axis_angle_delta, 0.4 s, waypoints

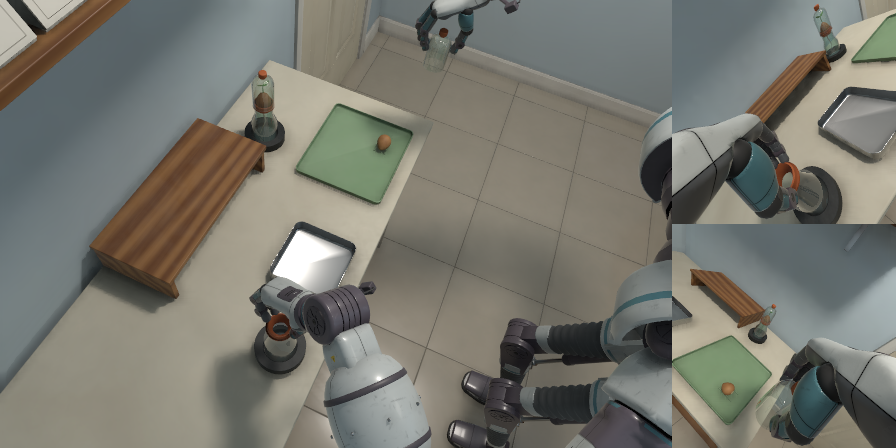R 646 -457 308, 0 0 -100, 97 26 0, 52, tips 21 22 153, 29 94 155, 6 94 155. L 675 335 149, 3 11 -99, -96 27 0, 42, tips 22 -25 153, 29 -87 155, 6 -89 155. Base. Camera 492 675 1130, 16 -52 -84, -90 -43 9

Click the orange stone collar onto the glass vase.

right position: 0.0 0.0 0.0; gripper: 3.7; thumb: 0.2 3.0 -0.7; index: -0.1 -1.9 -0.4; middle: 0.0 -1.1 -0.3
left position: 0.0 0.0 -0.2; rotation: -0.18 0.98 0.02 0.1; gripper: 4.6; thumb: 0.0 0.2 0.0; index: 0.0 -0.2 0.0; middle: 0.0 -0.2 0.0
base: 0.0 0.0 0.0
